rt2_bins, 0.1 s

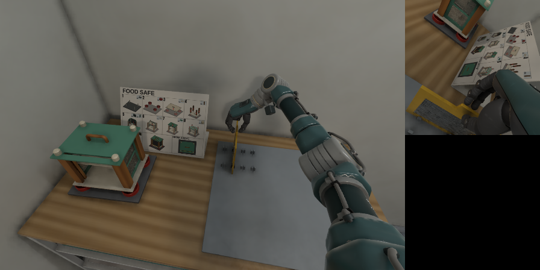R 663 -311 196, 0 0 -100, 42 91 0, 14, tips 15 32 125, 24 61 125, 6 61 126, -10 40 66, -21 39 60. Base. Head -15 43. Camera 135 -27 722, 70 -19 -69, -26 -97 0

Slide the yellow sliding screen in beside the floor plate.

0 128 128 128 128 128 128 245 128 130 128 128 126 128 128 126 128 128 128 128 128 128 128 128 128 128 128 128
